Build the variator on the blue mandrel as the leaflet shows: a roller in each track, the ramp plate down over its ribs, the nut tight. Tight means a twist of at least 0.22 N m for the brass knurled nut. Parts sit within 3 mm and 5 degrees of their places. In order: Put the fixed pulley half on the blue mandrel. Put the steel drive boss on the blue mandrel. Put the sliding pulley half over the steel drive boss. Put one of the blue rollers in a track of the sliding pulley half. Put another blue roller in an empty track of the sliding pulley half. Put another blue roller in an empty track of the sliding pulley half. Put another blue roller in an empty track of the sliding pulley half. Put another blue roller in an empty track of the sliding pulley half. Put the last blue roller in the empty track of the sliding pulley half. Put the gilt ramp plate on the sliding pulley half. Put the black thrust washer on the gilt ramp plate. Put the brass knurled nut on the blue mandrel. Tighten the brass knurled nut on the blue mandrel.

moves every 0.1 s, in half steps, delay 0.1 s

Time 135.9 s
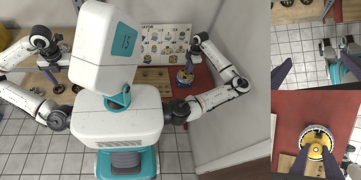C557 R583696417501600501486501401033e613643348 L419646357500600500600500505128e355613339

R502500499500618500500
R500500497500618500500
R500500497498618501500
R500498497498618501500e501496502
R500498497500618500500
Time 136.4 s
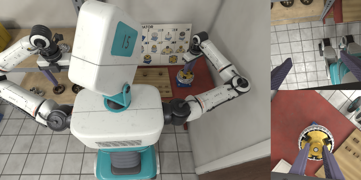C557 R583697416501600500405501469033e612643349 L419646357500600500600500505128e355613339

R499498496500618500500
R499498496498618501500
R499498496498618501500
R498498497498618501500
R498498497500618500500e500494500 Le502500499
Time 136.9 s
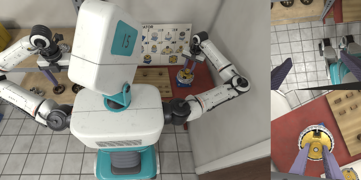C557 R583697416500600499430501571033e612644349 L419646357500600500600500505128e355613339

R498498497500614500500
R498498497500602500500
R502498499498586501500
R502498499498576501500
R502498499500566500500
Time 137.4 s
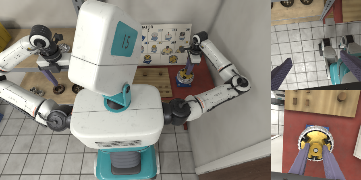C557 R582696416499600500515500599034e612643349 L419646357500600500600500505128e355613339

R500500497500540500500
R499500498500514500500
hold
hold
R499500498497502500522
